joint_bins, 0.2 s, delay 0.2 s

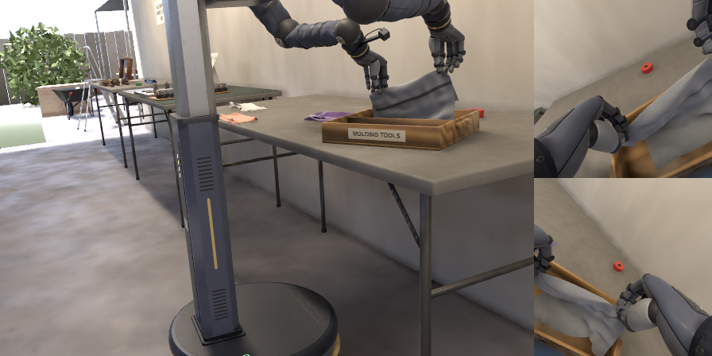R joints 22 43 -35 100 51 -51 1, 544 -206 986, 5 11 -99, 86 51 10, 0, tips 16 44 121, 21 58 124, 4 58 124, -12 56 122, -27 57 109. L joints 37 3 -83 89 -7 -103 108, 453 -43 929, 15 0 -99, -85 -51 -13, 0, tips 15 -42 122, 21 -56 126, 5 -55 124, -12 -51 122, -27 -53 109. Torso joints 882. Base. Camera -379 -1415 1086, 30 92 -25, 94 -33 -8

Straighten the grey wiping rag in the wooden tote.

130 130 129 132 129 124 130 0 128 128 128 128 128 128 128 128 128 128 128 128 128 128 128 131 128 134 140 131 117 122 0 128 128 128 128 128 128 128 128 128 128 128 128 128 129 128 128 128 128 128
